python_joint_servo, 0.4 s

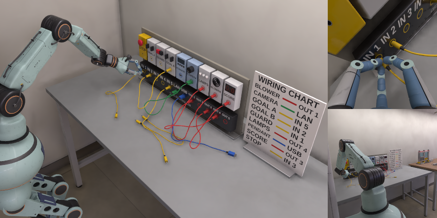R joints -22 43 90 68 -39 107, 691 145 81, 82 -27 -50, -56 -33 -76, 6, tips 0 -8 143, 12 4 145, -12 3 145. Torso joints 230. Base. Camera -138 -1333 1044, 45 67 -59, 83 -56 -1
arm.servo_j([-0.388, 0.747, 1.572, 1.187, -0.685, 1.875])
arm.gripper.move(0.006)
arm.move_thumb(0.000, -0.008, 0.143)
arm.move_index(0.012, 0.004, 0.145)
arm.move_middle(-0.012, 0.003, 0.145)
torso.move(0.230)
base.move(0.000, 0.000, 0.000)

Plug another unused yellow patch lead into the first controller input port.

arm.servo_j([-0.385, 0.755, 1.551, 1.197, -0.679, 1.859])
arm.gripper.move(0.000)
arm.move_thumb(0.000, -0.007, 0.143)
arm.move_index(0.001, 0.000, 0.140)
arm.move_middle(-0.001, 0.001, 0.140)
